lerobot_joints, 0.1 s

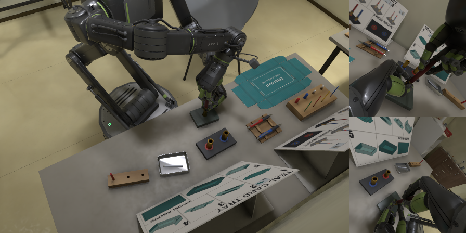R joints 109 4 -116 78 103 -106 161, 484 -82 879, 0 0 -100, -8 -100 0, 2, tips 15 37 124, 23 50 124, 6 58 125, -10 43 56, -22 42 51. L joints 18 14 -35 103 43 -35 58, 483 -77 807, 1 -95 -31, -100 0 0, 0, tips 15 -36 124, 17 -56 126, 7 -45 63, -10 -43 56, -22 -41 51. Torso joints 310. Base. Camera 714 -633 1640, -31 45 -84, 80 60 3
{"right_j1.pos": 108.8, "right_j2.pos": 4.2, "right_j3.pos": -116.2, "right_j4.pos": 78.2, "right_j5.pos": 102.6, "right_j6.pos": -106.1, "right_j7.pos": 160.6, "right_grip.pos": 2, "right_thumb_x.pos": 14.5, "right_thumb_y.pos": 37.0, "right_thumb_z.pos": 123.8, "right_index_x.pos": 23.1, "right_index_y.pos": 50.5, "right_index_z.pos": 124.3, "right_middle_x.pos": 5.6, "right_middle_y.pos": 58.2, "right_middle_z.pos": 125.2, "right_ring_x.pos": -9.8, "right_ring_y.pos": 42.8, "right_ring_z.pos": 56.3, "right_little_x.pos": -22.0, "right_little_y.pos": 42.1, "right_little_z.pos": 51.1, "left_j1.pos": 17.9, "left_j2.pos": 13.7, "left_j3.pos": -34.8, "left_j4.pos": 102.9, "left_j5.pos": 43.3, "left_j6.pos": -35.4, "left_j7.pos": 58.0, "left_grip.pos": 0, "left_thumb_x.pos": 15.2, "left_thumb_y.pos": -35.8, "left_thumb_z.pos": 124.1, "left_index_x.pos": 16.6, "left_index_y.pos": -55.6, "left_index_z.pos": 126.0, "left_middle_x.pos": 6.7, "left_middle_y.pos": -44.8, "left_middle_z.pos": 62.8, "left_ring_x.pos": -10.0, "left_ring_y.pos": -43.1, "left_ring_z.pos": 56.1, "left_little_x.pos": -21.7, "left_little_y.pos": -41.3, "left_little_z.pos": 51.1, "t1.pos": 310.2, "forward.pos": 0.0, "left.pos": 0.0, "turn_left.pos": 0.0}

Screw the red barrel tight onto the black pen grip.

{"right_j1.pos": 108.8, "right_j2.pos": 4.2, "right_j3.pos": -116.2, "right_j4.pos": 78.3, "right_j5.pos": 102.6, "right_j6.pos": -106.0, "right_j7.pos": 160.5, "right_grip.pos": 0, "right_thumb_x.pos": 13.4, "right_thumb_y.pos": 44.7, "right_thumb_z.pos": 121.2, "right_index_x.pos": 23.1, "right_index_y.pos": 51.1, "right_index_z.pos": 124.4, "right_middle_x.pos": 5.5, "right_middle_y.pos": 50.9, "right_middle_z.pos": 121.9, "right_ring_x.pos": -10.0, "right_ring_y.pos": 42.1, "right_ring_z.pos": 55.7, "right_little_x.pos": -21.5, "right_little_y.pos": 41.7, "right_little_z.pos": 51.3, "left_j1.pos": 17.8, "left_j2.pos": 13.8, "left_j3.pos": -34.8, "left_j4.pos": 102.9, "left_j5.pos": 43.4, "left_j6.pos": -35.4, "left_j7.pos": 58.0, "left_grip.pos": 0, "left_thumb_x.pos": 16.4, "left_thumb_y.pos": -44.3, "left_thumb_z.pos": 121.4, "left_index_x.pos": 18.2, "left_index_y.pos": -44.7, "left_index_z.pos": 121.6, "left_middle_x.pos": 6.7, "left_middle_y.pos": -44.8, "left_middle_z.pos": 62.6, "left_ring_x.pos": -10.2, "left_ring_y.pos": -42.6, "left_ring_z.pos": 55.7, "left_little_x.pos": -21.0, "left_little_y.pos": -40.5, "left_little_z.pos": 51.7, "t1.pos": 310.2, "forward.pos": 0.0, "left.pos": 0.0, "turn_left.pos": 0.0}
